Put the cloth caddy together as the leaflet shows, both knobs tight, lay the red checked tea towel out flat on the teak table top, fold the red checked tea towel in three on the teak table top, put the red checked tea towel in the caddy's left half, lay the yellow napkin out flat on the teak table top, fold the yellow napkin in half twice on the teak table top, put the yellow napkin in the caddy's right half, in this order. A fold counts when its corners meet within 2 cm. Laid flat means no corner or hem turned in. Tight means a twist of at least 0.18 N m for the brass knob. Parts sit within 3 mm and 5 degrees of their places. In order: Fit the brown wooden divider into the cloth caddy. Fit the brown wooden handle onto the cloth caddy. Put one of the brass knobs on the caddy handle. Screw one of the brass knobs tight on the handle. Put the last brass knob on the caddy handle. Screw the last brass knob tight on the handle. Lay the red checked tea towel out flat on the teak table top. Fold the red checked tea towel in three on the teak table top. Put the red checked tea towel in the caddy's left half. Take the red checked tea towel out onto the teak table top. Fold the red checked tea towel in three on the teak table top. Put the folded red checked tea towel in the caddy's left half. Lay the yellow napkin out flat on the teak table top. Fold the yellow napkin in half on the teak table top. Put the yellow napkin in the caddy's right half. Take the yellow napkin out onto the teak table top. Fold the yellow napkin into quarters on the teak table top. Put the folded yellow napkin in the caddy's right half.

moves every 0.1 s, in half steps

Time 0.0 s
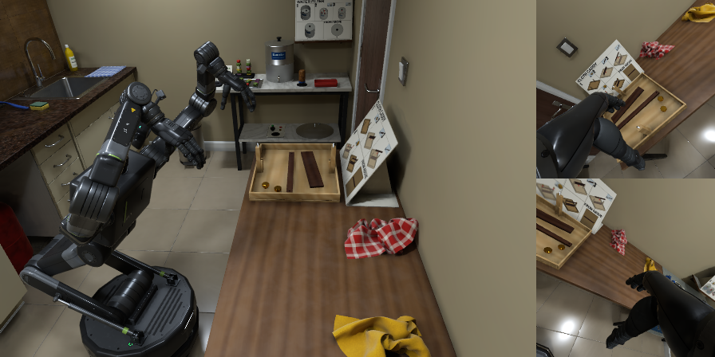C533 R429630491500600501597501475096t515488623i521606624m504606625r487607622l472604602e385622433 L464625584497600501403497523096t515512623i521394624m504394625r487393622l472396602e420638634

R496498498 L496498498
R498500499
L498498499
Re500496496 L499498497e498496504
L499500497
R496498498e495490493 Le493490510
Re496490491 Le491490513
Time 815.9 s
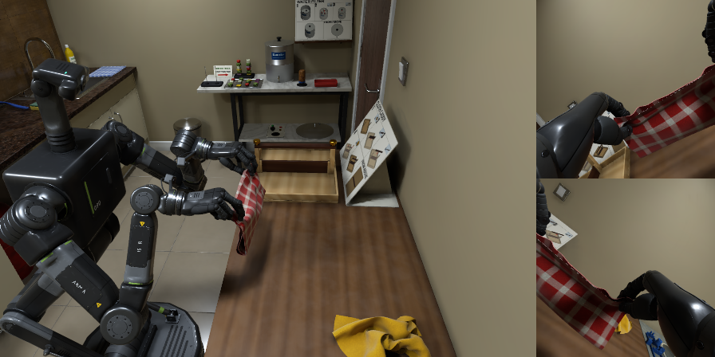C533 R471642436565576501576435500000t514545625i525556627m506559624r490543556l478542551e402686396 L477641492562578488424563514002t514457624i523443625m507439625r490457556l478458551e417686545

R495448502e537464503 L491448500499500497500
R496450500501500498500 L493452501
R494454499 L494454503
R494464499 L494464503
R494474499 L495474502499500497500
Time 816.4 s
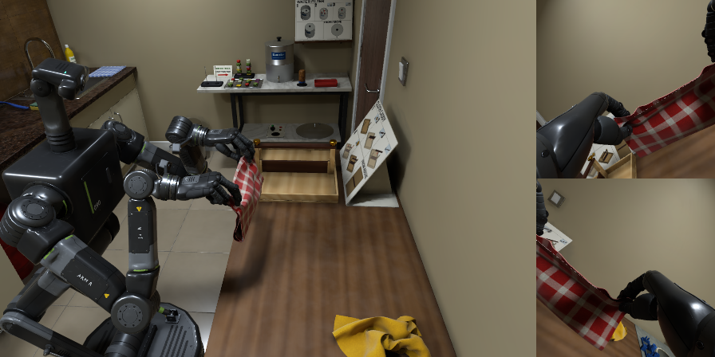C533 R470630436566575501575434499000t514545625i525556627m506559624r490543556l478542551e410678397 L476630492563577488425564514002t514457624i523443625m507439625r490457556l478458551e424679541

R496486500 L496486500
hold
R498496499
hold
hold
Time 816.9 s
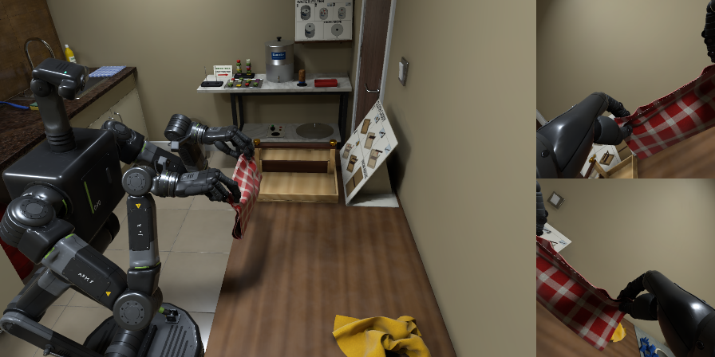C533 R470629436566575501575434499000t514545625i525556627m506559624r490543556l478542551e411677398 L475629492564576487425565514002t514457624i523443625m507439625r490457556l478458551e425678540

hold
hold
hold
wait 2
B500503499
B499508497
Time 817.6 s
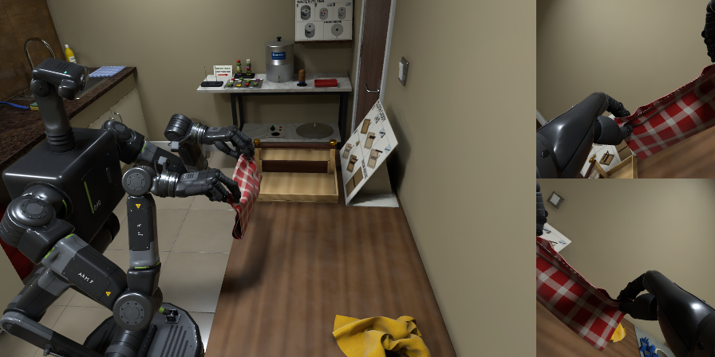C533 R470629436566575501575434499000t514545625i525556627m506559624r490543556l478542551e411677398 L475629492564576487425565514002t514457624i523443625m507439625r490457556l478458551e425678541

B498515495
B496523493
B495530491
B495536489
B495542488
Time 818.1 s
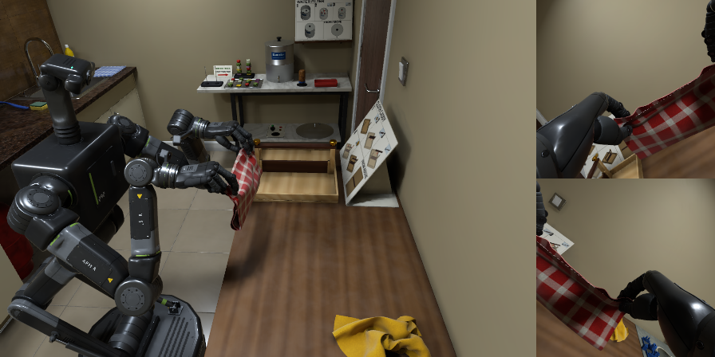C533 R468629446566575499575434497000t514545625i525556627m506559624r490543556l478542551e408676410 L475628502563576486426565516002t514457624i523443625m507439625r490457556l478458551e426678552

L499498502 B494547486
B493552484
B493557482
B493561481
B492563481
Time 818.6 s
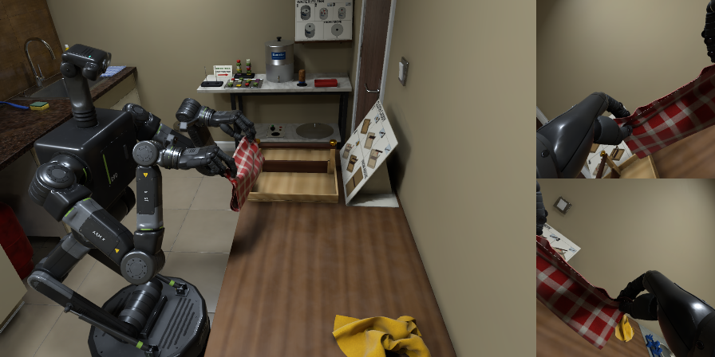C533 R466629468566575495575434492000t514545625i525556627m506559624r490543556l478542551e403677436 L476628524562576482427565521002t514457624i523443625m507439625r490457556l478458551e431678577

B491566480
B491568479
B492569479
B492569479
B491568479
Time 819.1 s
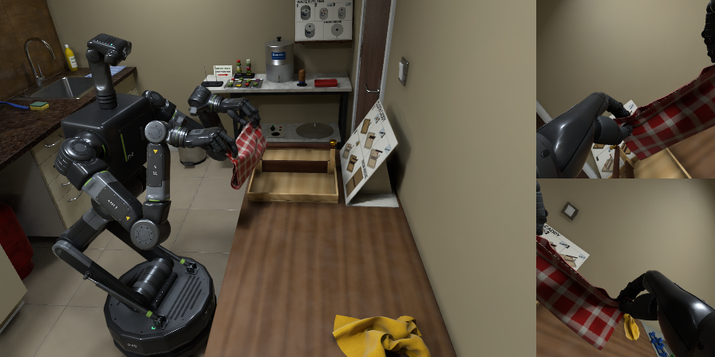C533 R465629496565575490574434486000t514545625i525556627m506559624r490543556l478542551e400677469 L480628551561576477429565527002t514457624i523443625m507439625r490457556l478458551e439678607

B491566479
B492565480
B492563481
B493560482
L499498502 B493554483
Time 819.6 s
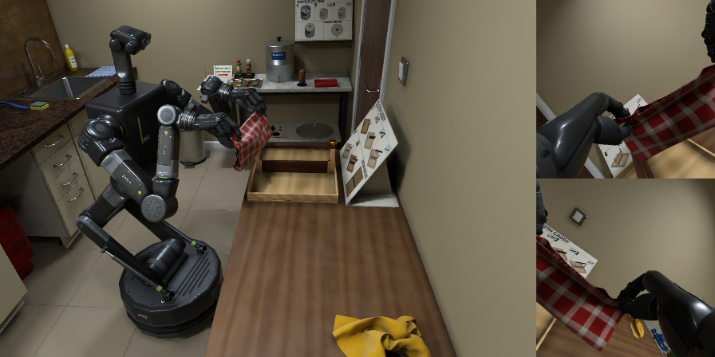C533 R466629523564575485573434481000t514545625i525556627m506559624r490543556l478542551e399677501 L485629577559576472431565532002t515457624i523443625m507439625r490457556l478458551e448678635

B494550485
B494544486
B495539488
B495533490
B496527492
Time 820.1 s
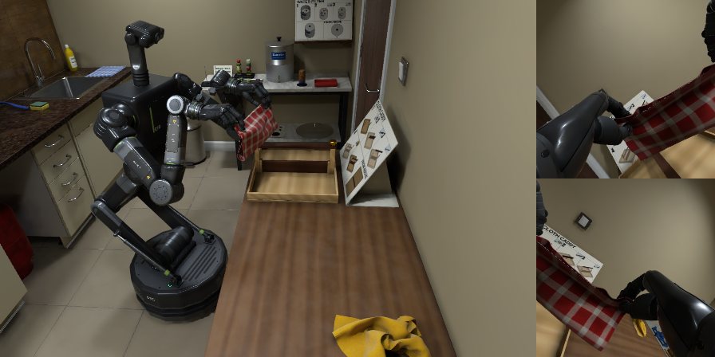C533 R468629541563575481572434477000t514545625i525556627m506559624r490543556l478542551e400677521 L490629593557576469433565535002t515457624i523443625m507439625r490457556l478458551e455678654

B497520494
B498513496
B499506498
B499505496
B497512490
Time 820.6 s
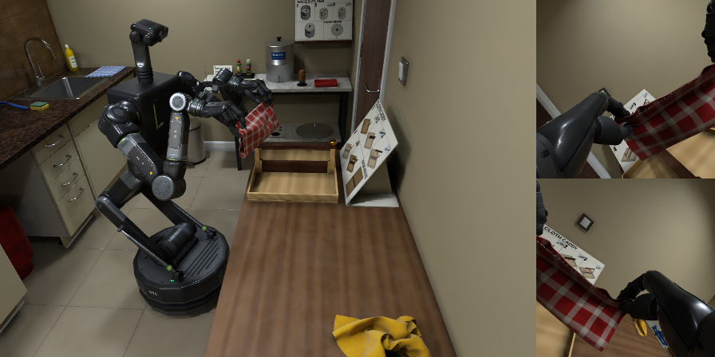C533 R468629545563575480571434476000t514545625i525556627m506559624r490543556l478542551e400677527 L491629597557576468433565536002t515457624i523443625m507439625r490457556l478458551e458678659

R498498504498500499500 B495524482
B493535474
B491544467
B489552461
B489557457
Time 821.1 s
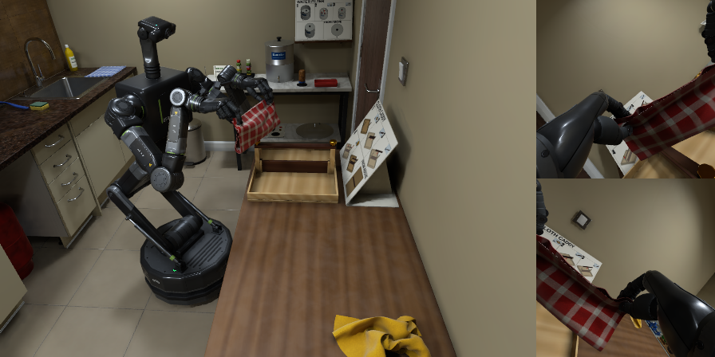C533 R464629555561575473568434469000t514545625i525556627m506559624r490543556l478542551e395677544 L492629604553576462437565543002t515457624i523443625m507439625r490457556l478458551e466678669

B489560454
B488562452
B488563452
B488562453
B489557457
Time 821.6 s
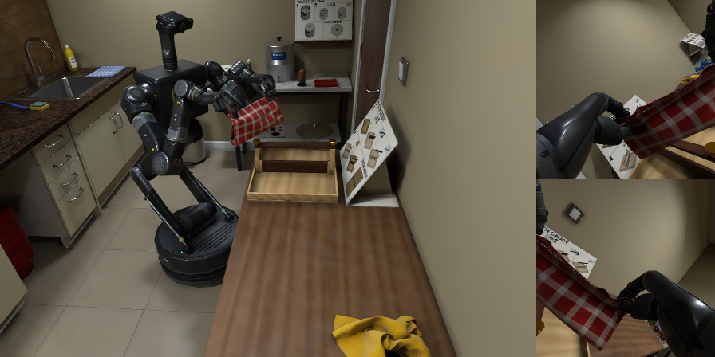C533 R459629571555575463561434457000t514545625i525556627m506559624r490543556l478542551e389677573 L496628615545576453446565554002t515457624i523443625m507439625r490457556l478458551e482678683

B490551461
B491544466
B493535473
B495525481
B497514489
